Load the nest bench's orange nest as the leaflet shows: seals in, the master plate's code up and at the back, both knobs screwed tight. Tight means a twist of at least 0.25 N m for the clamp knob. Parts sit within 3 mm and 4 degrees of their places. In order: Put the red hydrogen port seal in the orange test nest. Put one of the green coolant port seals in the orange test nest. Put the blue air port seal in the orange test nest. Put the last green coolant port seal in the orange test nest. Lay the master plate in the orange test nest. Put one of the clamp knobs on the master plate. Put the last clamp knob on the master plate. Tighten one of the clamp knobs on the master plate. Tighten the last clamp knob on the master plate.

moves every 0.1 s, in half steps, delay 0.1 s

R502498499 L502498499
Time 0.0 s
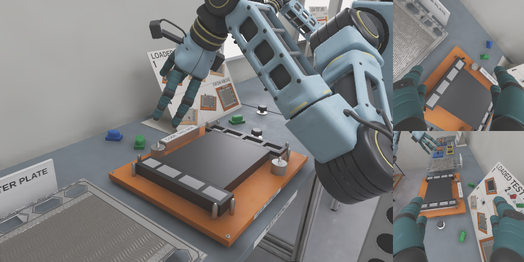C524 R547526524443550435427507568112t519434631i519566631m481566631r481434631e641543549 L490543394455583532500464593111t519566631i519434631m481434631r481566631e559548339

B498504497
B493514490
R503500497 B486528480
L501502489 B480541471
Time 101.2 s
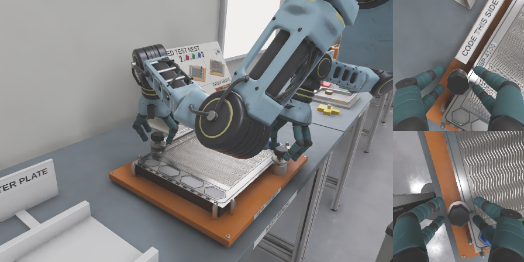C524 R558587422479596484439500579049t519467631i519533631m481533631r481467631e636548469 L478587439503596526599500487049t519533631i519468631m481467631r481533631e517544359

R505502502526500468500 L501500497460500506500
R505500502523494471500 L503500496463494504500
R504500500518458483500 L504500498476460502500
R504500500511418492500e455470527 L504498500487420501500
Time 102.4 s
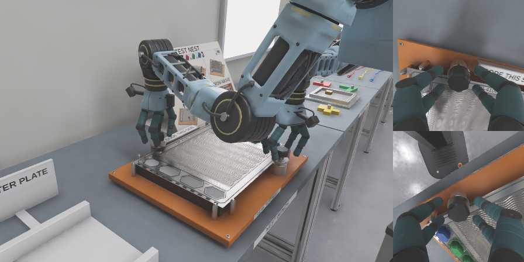C524 R559587422500600501412500452049t519467631i519533631m481533631r481467631e613535476 L478587438500600501533499594049t519533631i519468631m481467631r481533631e524548379

R502500499499368498500 L504500500500414500500
R502498499499368498500
R502498499500368500500 L504500498498484501500
R502498499500368500500 L502498499
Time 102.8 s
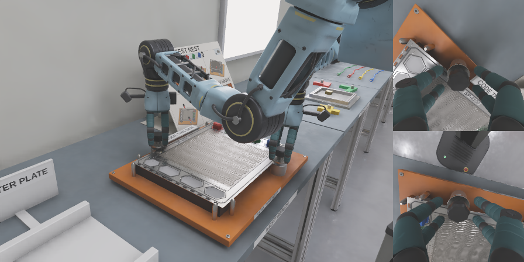C524 R559587422500600501470501405049t519467631i519533631m481533631r481467631e608528480 L478587438501600501487499599049t519533631i519468631m481467631r481533631e530549383

R504500500500368500500
R504500500499368498500
R503498501499368498500
R502498499500368500500
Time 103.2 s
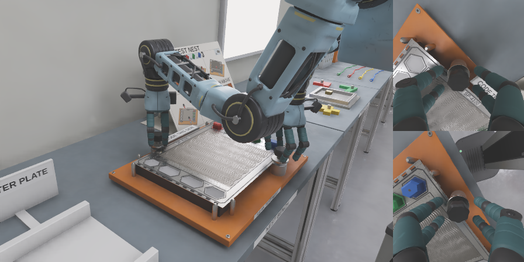C524 R559587422500600500544500410049t519467631i519533631m481533631r481467631e604521483 L478587438500600500486500599049t519533631i519468631m481467631r481533631e530549384

R502498499500368500500
R504500498500368500500
R503500501500370500500
R503500501500376500500
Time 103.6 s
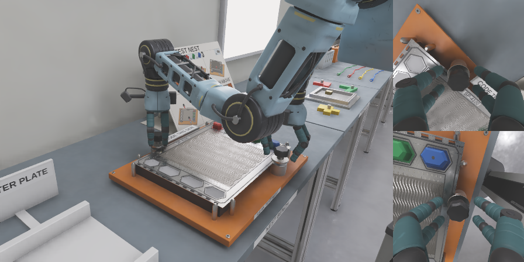C524 R559587422500600500594500466049t519467631i519533631m481533631r481467631e600514484 L478587438500600500486500599049t519533631i519468631m481467631r481533631e530549384

R503498501500410500500
hold
hold
hold
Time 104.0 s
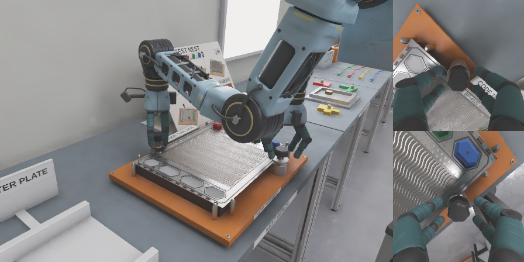C524 R559587422500600500599500513049t519467631i519533631m481533631r481467631e598509484 L478587438500600500486500599049t519533631i519468631m481467631r481533631e530549384

hold
hold
hold
R504500500 L504498500
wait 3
R503500501500506500500t500506500i500494500m500494500r500506500 L503498501500506500500t500494500i500506500m500506500r500494500
R503500501500514500500t500512500i500488500m500488500r500512500e497496499 L503498501500514500500t500488500i500512500m500512500r500488500
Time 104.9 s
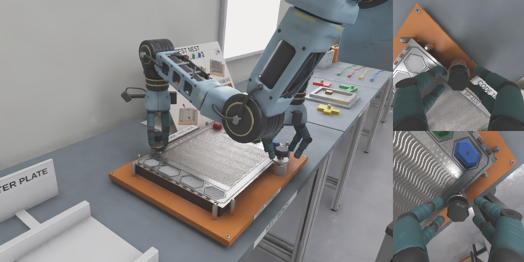C524 R559587422500600500599500513049t519467631i519533631m481533631r481467631e598509484 L478587438500600500486500599049t519533631i519468631m481467631r481533631e530549383

R503500501500538500500m500488500r500512500 L503498501501538502500t500488500i500512500m500512500r500488500
R502500499500562500500t500511500i500489500m500488500r500511500 L503498501501562502500t500489500i500512500m500512500r500488500
R504500498500594500500t500502500i500497500m500497500r500503500 L504498498501592502500t500499500i500502500m500502500r500498500
R504500498500616500500t500505499i500493498m500493498r500507498 L504498498500614500500t500494498i500510497m500510497r500490497
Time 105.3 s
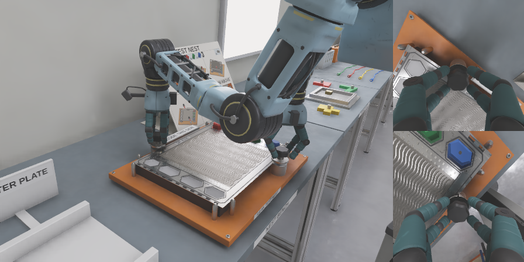C524 R559587423500600500600500496026t519480631i519521631m481521631r481479631e598510484 L478587438500600500504500600024t519520631i519479631m481479631r481521631e528549382

R504500498500630500500t500510496i500484494m500485494r500516494 L504498498500628500500t500489496i500518493m500517493r500483493e451484461
R503500501501634502500t500516494i500477490m500477490r500523490 L503500501500632500500t500484494i500524490m500523490r500477490
R503500501501636502500i500481492r500520491 L503498501500632500500
R504498500501638502500m500481492r500519492 L503498501500632500500t500488495i500522490
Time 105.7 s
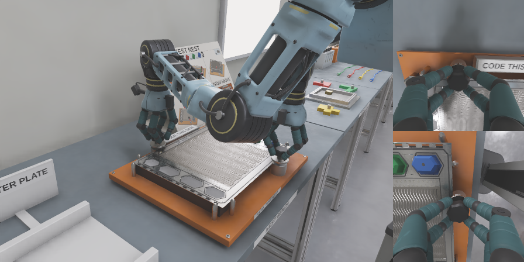C524 R559587422500600500574500433016t519484630i519515629m481515629r481484629e601516484 L478587438500600500567500575016t519516630i519483630m481485629r481515629e522547376

R504498500500638500500 L503498501500634500500r500482492
R504498500500638500500i500482492 L503498501502634499500
R504498500500638500500 L503498501502634499500
R504498500500638500500 L503498501500634500500
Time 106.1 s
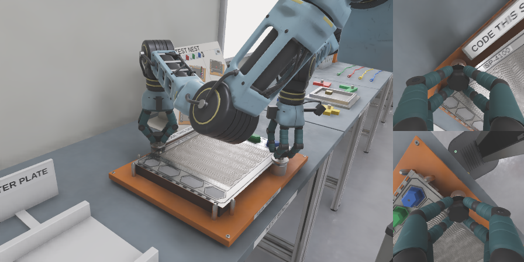C524 R559587422500600500504500400015t519484630i519515629m481515629r481485630e605523482 L478587437499600500600501507015t519515629i519483630m481485629r481514629e514543370

R504498500499638503500 L504498503500634500500
R504498500501636502500 L504498503500634500500
R506498499501636502500 L505498502500632500500
R504498500500638500500 L505498502500632500500
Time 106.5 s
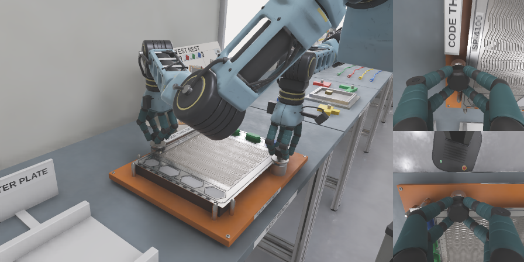C524 R559587422500600500432500427015t519484630i519515629m481515630r481485630e611531479 L478588438499600500576501436015t519515629i519484630m481486629r481514629e508538367

R504498500498638501500 L505498502500634500500
R506498499498638501500e531540465 L505498502500634500500
R506498499501638502500 L505498502500634500500
R504498500501636502500 L505498502500634500500
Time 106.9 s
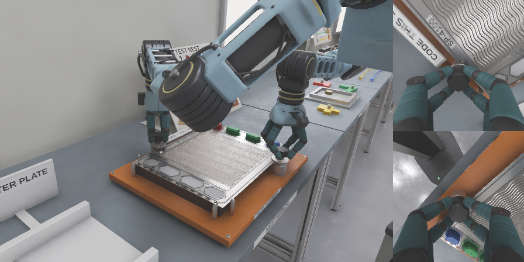C524 R559587423500600500400500498015t519484630i519515629m481515630r481485630e616538474 L478588438500600501510501401015t519515629i519484630m481486629r481514629e502533365

R504498500501636502500 L507498501500634500500
R504498500501636502500 L506498499500634500500m501517492
R504498500500638500500e528534443 L506498499500634500500
R504498500500638500500 L506498499500634500500
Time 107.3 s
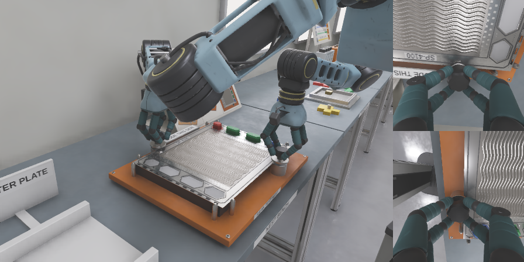C524 R559588423500600500428500569015t519484630i519515629m481515630r481485630e622545466 L478588438500600501438501422015t519515629i519484630m481486629r481515629e498529364

R504498500501638502500 L506498499501634502500
R504498498501638502500e526524435 L504498500501634502500
R504500498501638502500 L504498500501634502500
R504500498501630502500 L504498500499634503500
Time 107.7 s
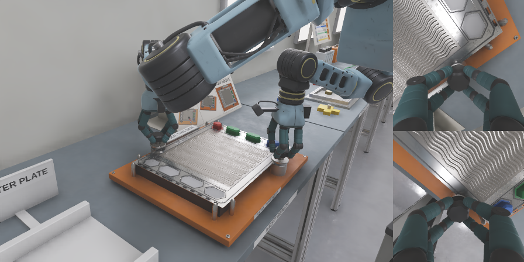C524 R559588423500600500499500600015t519484630i519515629m481515630r481485630e627550456 L478588438500600501401500487015t519515629i519484630m481486629r481515629e496525363

R504498500500592500500 L504498500501632502500
R504498500502550499500 L504498498500626500500
L504498498500590500500
L504498498500550500500
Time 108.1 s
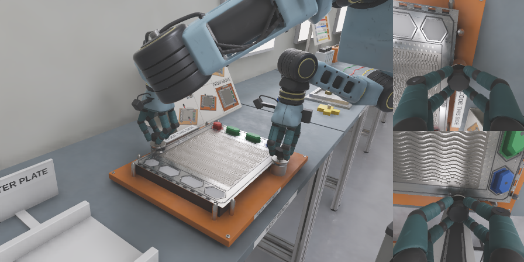C524 R559588423500600500555500584015t519484630i519515629m481515630r481485630e630552446 L478588438500600501419500559015t520515629i519484630m481486629r481515629e494522363

R504498500501500502500
Lt499490497i501518493m501513495r501485494
Lt499489496i501520491m501516493r501483492
Lt499488495i501522490m501517492r501481491
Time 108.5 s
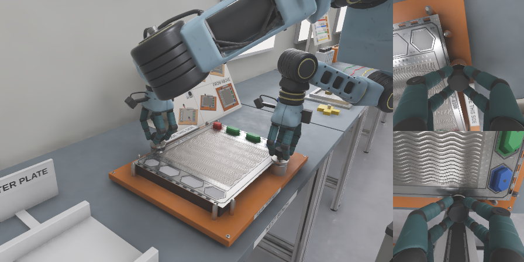C524 R559588423500600500557500582015t519484630i519515629m481515630r481485630e630552446 L478588438500600500434500575015t520515629i519484630m481486629r481515629e493521363

R504498500500500500500 Li501521490m501517492r501481491
Li501521490m501517492r501481491
Li501521490m501517492r501481491
Li501521490m501517492r501481491
Rt499507497i501488495m501489495r501511495 Lt499493498i501513495m501510496r501489496
R504498500500494500500t500501499i500498499m500498499r500502499 L503498501500496500500t500499499i500502499m500502499r500498499
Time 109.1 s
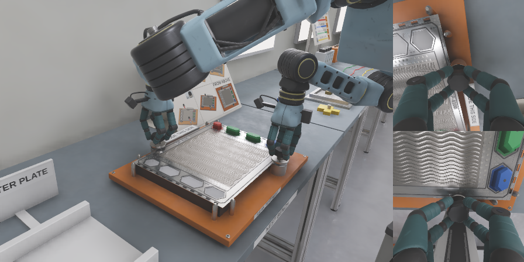C524 R559588423500600500558500582015t519484630i519515629m481515630r481485630e630552446 L478588438500600500434500575015t519516629i519484630m481486629r481515629e493521363

R504498498500484500500t500498500i500502500m500502500r500498500 L503498501500488500500t500502500i500498500m500498500r500502500
R504498498500470500500t500497500i500504500m500504500r500497500 L503498501500472500500t500503500i500496500m500496500r500503500
R502498499500446500500t500493500i500508500m500509500r500492500 L504498498500450500500t500508500i500492500m500491500r500509500
R502498499498414501500t499488501i500513501m500514501r500488501 L504498498500416500500t499512501i500488501m500486501r500514501
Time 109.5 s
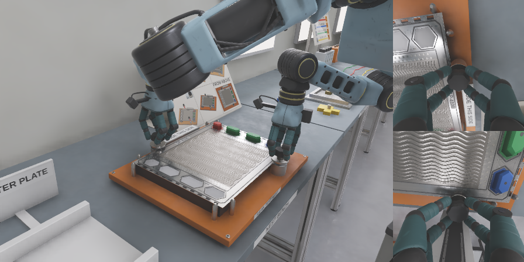C524 R560588422501600500549499587022t519481630i519518629m481517630r481481630e629552447 L478588438500600500427500569022t519519630i519480630m481483630r481517630e493521363

R502498499498386501500t499489501i500512501m500511501r500490501e477484563 L502498499500390500500
R503500501498372501500t499495501i500507501m500506501r500494501 L503498501500372500500t499505501i500495501m500493501r500507501
R503500501500366500500i500502501 L503500501500366500500
R503500501500364500500 L503500501500364500500
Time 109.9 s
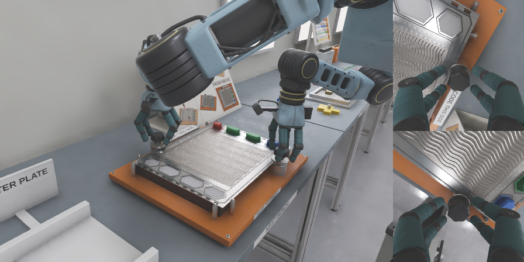C524 R560587422500600500489500599044t518470631i519530631m481529631r481471631e626550455 L478588438500600501401500514042t518529631i519471631m481471631r481529631e495523363

R503498501500362500500e467466564 L502498499500364500500
R502498499499362498500 L504498498500364500500
R503498501499362498500 L504498498500364500500
R503500501499364498500 L503498501500362500500
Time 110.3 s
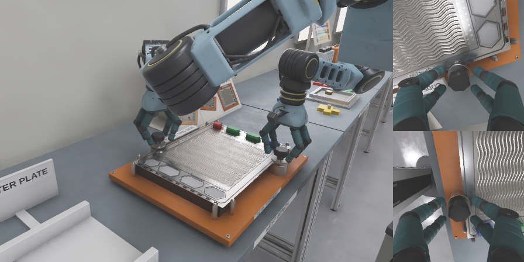C524 R559587422500600501422499562043t518470631i519529631m481529631r481471631e621545465 L478588438500600501420500440042t518529631i519471631m481470631r481530631e497527363

R503500501499364498500 L504500500499362498500
R503500501499364498500 L503498501500362500500
R502498499499364498500 L504500498500364500500
R502498499499364498500e465452540 L502498499500364500500
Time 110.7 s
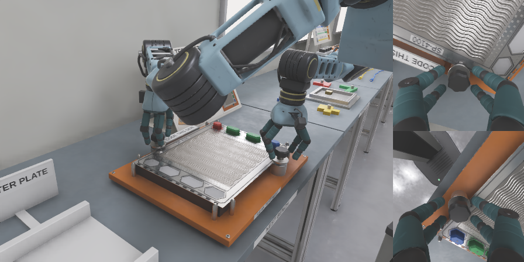C524 R560588422500600501401500488043t518470631i519529631m481529631r481471631e616539473 L478588438500600501487501401042t518529631i519471631m481470631r481530631e500531364

R502498499499364498500 L504498498500364500500
R503500501499364498500 L503498501500364500500
R503498501499364498500 L504498500500364500500
R503498501499364498500 L504500500500364500500
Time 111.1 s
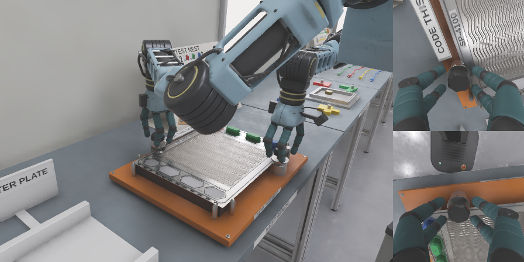C524 R559588422500600501438500421043t518470631i519529631m481529631r481471631e610531479 L478587438500600501561500421042t518529631i519471631m481470631r481530631e505535366

R503498501500364500500 L504500498500364500500
R503500501500364500500 L502498499500364500500
R503500501500364500500 L502498499498364501500
R502498499499364498500 L503498501498364501500
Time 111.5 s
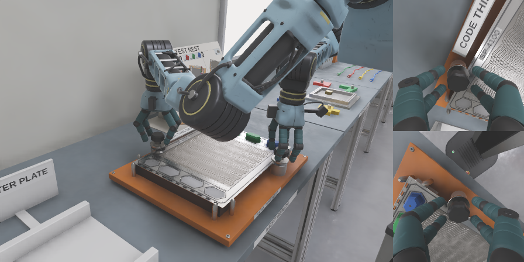C524 R559587422499600500512500401043t518470631i519529631m481529631r481470631e606524482 L478587438501600501599500488042t518529631i519471631m481470631r481530631e511541368

R502498499499364498500 L504500500498364501500
R502498499500362500500 L504498500500364500500
R503500501500362500500 L504498498500364500500
R504498500500364500500 L504498498498364501500
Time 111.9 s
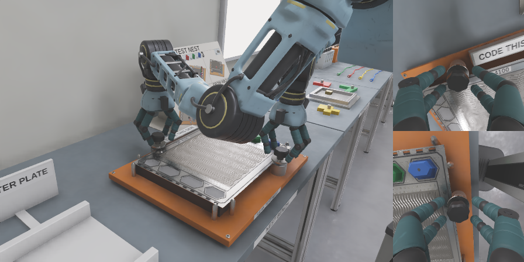C524 R559587422500600500579500439043t518470631i519529631m481529631r481470631e602516484 L478588438501600501579499562042t518529631i519471631m481470631r481530631e518545373

R504498500500364500500 L504500500498364501500
R503498501500364500500 L503498501498364501500
R503500501500380500500 L503498501498380501500
R502500499500420500500 L504498500498420501500
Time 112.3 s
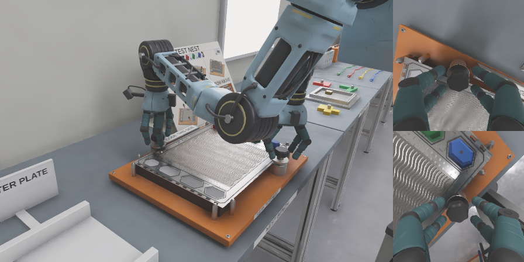C524 R560587422500600500599500513043t518470631i519529631m481529631r481470631e598510484 L478588438501600501512499599042t518529631i519471631m481470631r481530631e526549380

hold
hold
hold
hold
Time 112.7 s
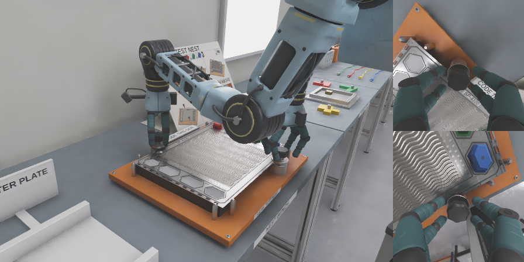C524 R559588422500600500593500538043t518470631i519529631m481529631r481470631e596507484 L479588438500600500486500599042t518529631i519471631m481470631r481530631e530549383

R503498501500506500500t500504500i500496500m500497500r500504500 L503498501501506502500t500497500i500504500m500503500r500497500
R503498501500514500500t500512500i500488500m500488500r500512500 L503496501501514502500t500488500i500512500m500512500r500488500
R503498501500538500500t500512500i500488500r500512500 L502496499500538500500i500512500e481494486
R504498498500564500500t500511500i500488500m500488500r500512500 L502498499500564500500t500489500i500511500m500512500r500488500
R504500498501592502500t500504499i500494498m500494499r500506498 L502498499500592500500t500498499i500505498m500504499r500496499
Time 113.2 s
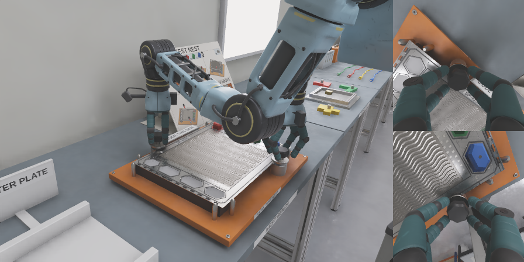C524 R559587423500600500595500530025t518480631i519521631m481521631r481479631e597508484 L479587438500600501494499600025t518520631i519479631m481478631r481522631e529549383

R504500500500614500500t500508496i500488495m500488495r500513495 L503498501500614500500t500494497i500513495m500510496r500489496
R504500500500626500500t500514493i500480490m500481490r500520490 L504498500500626500500t500489495i500521491m500518492r500482492
R504500500500632500500i500480490m500481490r500521490 L504498500500632500500t500487495i500523490m500520491r500480491
R504498500501634502500m500482492e519534497 L504496500500634500500e448478463
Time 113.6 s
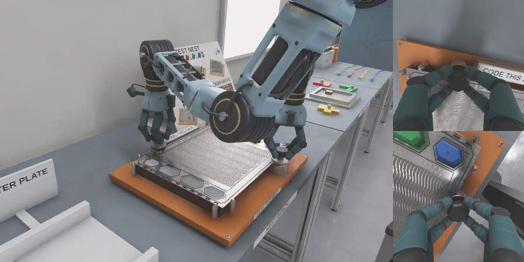C524 R559588422500600500596500472016t518484630i519516630m481515630r481484630e599513484 L478588438500600500551500586016t519516630i519483630m481484630r481516630e523547377

R504498500501634502500i500481491 L504496500502634499500i500521490
R504498500500634500500 L503496501502634499500
R504498500500634500500 L503496501502632499500
R504498500500634500500 L504496500500632500500
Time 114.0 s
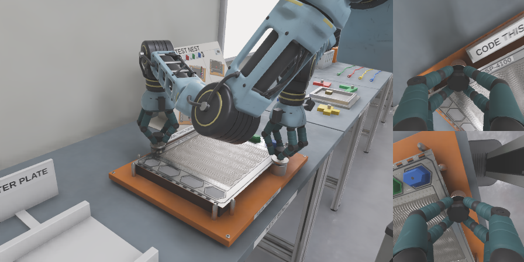C524 R559588422500600500550500413015t519484630i519515630m481515629r481484630e603519484 L478588438500600500597500526015t519515629i519484630m481485630r481515630e515544371

R504498500500634500500 L504496500500634500500
R504498500500634500500 L504496500500634500500
R504498500500634500500 L504496500500634500500
R504498500501634502500 L504496500500634500500
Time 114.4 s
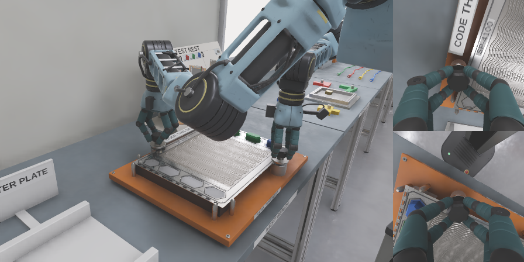C524 R559588422500600500475500403015t519484630i519515630m481515629r481484630e607526481 L478588438500600500587500452015t519515629i519484630m481485630r481515630e509539367

R504498500501634502500 L504496500500634500500
R504498500501634502500 L505496502500632500500
R506498499500634500500e528538471 L505496502500632500500
R506498499500634500500 L505496502500634500500
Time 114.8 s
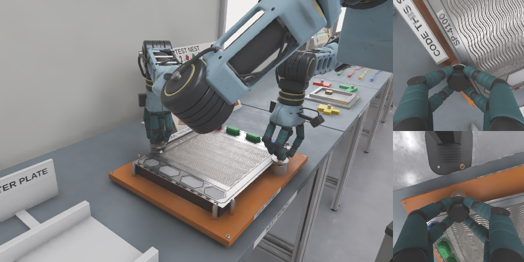C524 R559588422500600500414500448015t519484630i519515630m481515629r481484630e613534477 L478588438500600500529500404015t519515629i519484630m481485630r481515630e503534365

R506498499501634502500 L504496500500634500500
R504498500501632502500 L504496500500634500500
R506498499501632502500 L504496500500634500500
R504498500500634500500 L504496500500634500500
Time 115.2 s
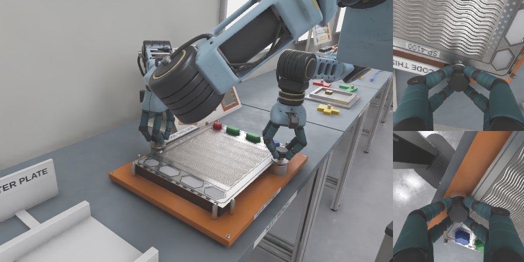C524 R559588423500600500403500523015t519484629i519515630m481515629r481485630e618540472 L478588438500600500454500411015t519515629i519484630m481485630r481515630e499529364

R504498500501634502500 L504496500500634500500
R504498500501634502500e528532448 L504496500500634500500
R504498500501634502500 L504496500501634502500
R504498500501634502500 L504496500501634502500
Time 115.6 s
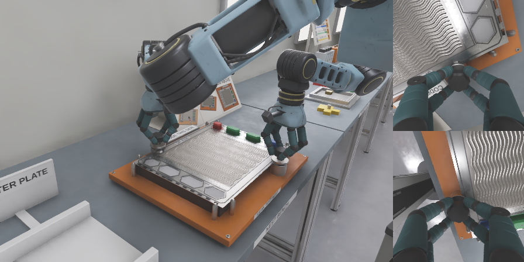C524 R559588423500600500446500584015t519484629i519515630m481515629r481485630e623546463 L478588438500600500405500468015t519515629i519484630m481485630r481515630e496525363

R504498498501634502500 L504496500501634502500
R504498498501634502500e523520435 L504496500500632500500
R504498498501626502500 L504496500500626500500
R504498500500590500500 L504496500500590500500
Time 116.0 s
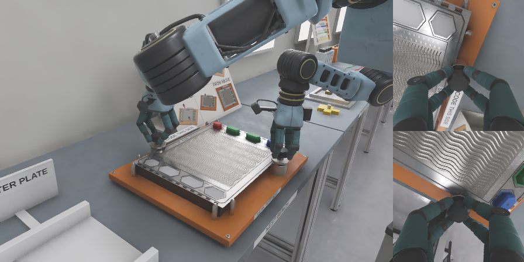C524 R559588423500600500520500598015t519484629i519515630m481515629r481485630e628551453 L478588438500600501410500543015t519515629i519484630m481485630r481515630e494522363

L504496500501550502500
R504498500500518500500
R504498500501504502500 Lt499492497i501517493m501514494r501485494
Lt499494498i501514495m501510496r501489496
